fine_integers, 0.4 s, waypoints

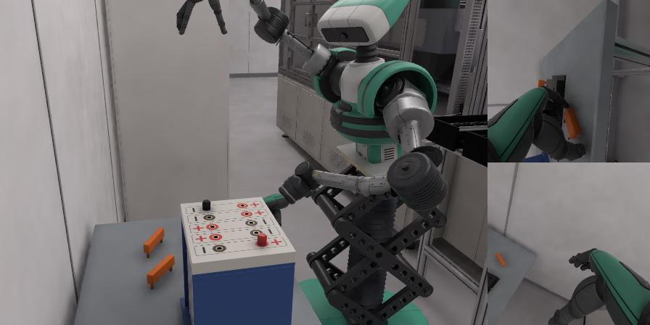R 544 -18 553, 0 0 -100, 100 0 0, 96, tips 15 -12 123, 21 106 124, 4 106 125, -13 107 122, -28 104 102. L 419 221 15, 30 48 -82, -84 54 0, 47, tips 15 -4 124, 15 -89 126, 6 -43 74, -10 -40 66, -21 -39 60. Base. Camera 622 1217 607, -15 -93 -34, -99 15 1
54362,-1798,55282,-22204,-22220,41,9600,1497,-1196,12309,2111,10564,12424,395,10625,12532,-1254,10667,12163,-2813,10436,10223,41897,22140,1514,-12425,22658,3912,4738,1481,-382,12446,1505,-8901,12568,619,-4340,7448,-988,-4006,6592,-2122,-3879,5957,0,0,0

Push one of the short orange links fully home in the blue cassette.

54360,-1784,55289,-22205,-22219,41,9600,1493,-1192,12310,2112,10562,12425,393,10624,12532,-1256,10666,12164,-2814,10435,10224,41915,22070,1470,-12422,22658,3887,3942,1489,-1002,12446,1508,-8342,12567,618,-4332,7448,-999,-4058,6597,-2097,-3883,5964,0,-10,0
